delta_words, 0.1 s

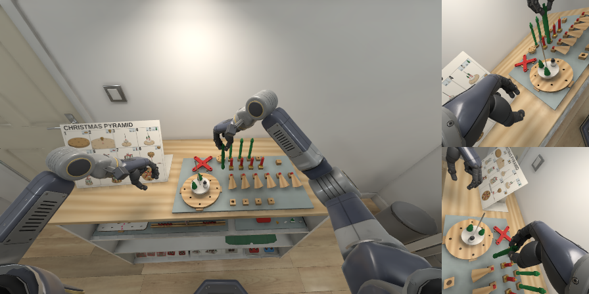R 10 387 429, 0 100 1, -80 -1 61, 6, tips 15 35 124, 24 57 126, 6 56 125, -10 43 56, -22 42 51. L -263 458 318, 13 99 -5, -35 0 -94, 36, tips 15 -21 124, 24 -72 125, 6 -73 125, -10 -40 66, -21 -39 60. Base. Camera 620, 0 67 74, 100 0 0

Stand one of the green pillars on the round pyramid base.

R left 27 down 8 near 6 ccw 2 close 6t502515494i498489496m500494497r500499500l500500500 L right 0 tipaway 0 open 1t500501500i500500500m500501500r500500500l500500499 B500500500
